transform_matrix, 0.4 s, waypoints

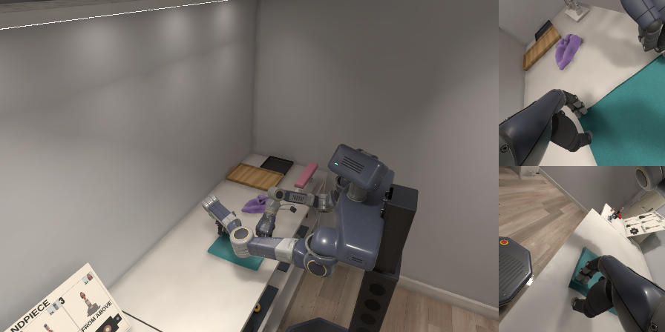R 393 -79 41, 0 0 -100, 0 100 0, 35, tips 15 22 125, 24 71 126, 6 72 126, -10 40 66, -22 40 59. L 612 -35 44, 0 18 -98, 1 98 18, 34, tips 15 -22 124, 24 -71 125, 6 -72 125, -10 -41 66, -21 -39 60. Base. Camera -36 1060 1179, 37 -78 -51, -90 -44 2
right matrix: -1.000 0.005 -0.001 0.393 0.005 1.000 0.001 -0.079 0.001 0.001 -1.000 0.041; gripper: 0.035; thumb: 0.015 0.022 0.125; index: 0.024 0.071 0.126; middle: 0.006 0.072 0.126; ring: -0.010 0.040 0.066; little: -0.022 0.040 0.059
left matrix: -1.000 0.007 0.000 0.612 0.007 0.985 0.175 -0.035 0.001 0.175 -0.985 0.044; gripper: 0.034; thumb: 0.015 -0.022 0.124; index: 0.024 -0.071 0.125; middle: 0.006 -0.072 0.125; ring: -0.010 -0.041 0.066; little: -0.021 -0.039 0.060
base: 0.000 0.000 0.000

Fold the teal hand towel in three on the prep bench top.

right matrix: -1.000 0.005 -0.003 0.392 0.005 1.000 0.001 -0.081 0.003 0.001 -1.000 0.024; thumb: 0.015 0.021 0.124; middle: 0.006 0.072 0.125; ring: -0.010 0.040 0.065; little: -0.021 0.040 0.059
left matrix: -1.000 0.007 -0.001 0.612 0.007 0.985 0.173 -0.035 0.002 0.173 -0.985 0.027; little: -0.021 -0.039 0.059
